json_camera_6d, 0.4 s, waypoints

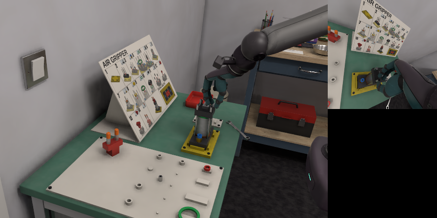R 156 -21 985, -5 90 44, -56 -39 73, 14, tips 15 32 124, 24 61 125, 6 62 125, -10 40 66, -21 39 60. Base. Camera 588, 6 -89 -46
{"arm": {"position": [0.156, -0.021, 0.985], "rotation": [-0.827, 0.213, -0.520, -0.560, -0.389, 0.732], "gripper": 0.014, "thumb": [0.015, 0.032, 0.124], "index": [0.024, 0.061, 0.125], "middle": [0.006, 0.062, 0.125], "ring": [-0.010, 0.040, 0.066], "little": [-0.021, 0.039, 0.060]}, "base": [0.000, 0.000, 0.000]}

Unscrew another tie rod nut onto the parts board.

{"arm": {"position": [0.154, -0.026, 0.986], "rotation": [-0.951, -0.191, 0.242, 0.302, -0.417, 0.857], "gripper": 0.014, "thumb": [0.015, 0.031, 0.124], "index": [0.024, 0.062, 0.125], "middle": [0.006, 0.061, 0.125], "ring": [-0.010, 0.040, 0.065], "little": [-0.021, 0.039, 0.060]}, "base": [0.000, 0.000, 0.000]}
